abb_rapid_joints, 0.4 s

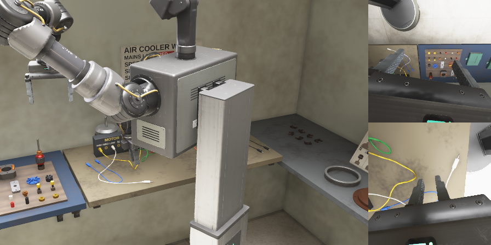R joints 81 9 -118 101 -72 -11 113, 413 -132 84, -5 -16 -99, -94 34 0, 26. L joints 154 45 -121 134 -73 42 133, 359 303 505, 0 0 -100, 64 77 0, 110. Torso joints 864. Base. Camera -736 1063 969, 55 -74 -39, -80 -60 2
T_ROB_R: MoveAbsJ [80.7,9.3,-117.7,101.0,-71.8,-11.0,112.6], vmax, fine, tool0;
T_ROB_R: g_MoveTo 25.8;
T_ROB_L: MoveAbsJ [153.6,44.8,-121.0,133.7,-73.3,42.4,133.1], vmax, fine, tool0;
T_ROB_L: g_MoveTo 110.0;
Set_torso [864.1];
Set_base [0.0,0.0,0.0];

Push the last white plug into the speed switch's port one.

T_ROB_R: MoveAbsJ [80.2,6.6,-118.9,107.1,-69.9,-7.6,149.3], vmax, fine, tool0;
T_ROB_L: MoveAbsJ [153.7,44.8,-121.0,133.7,-73.3,42.5,133.0], vmax, fine, tool0;
Set_base [-0.1,0.0,0.0];
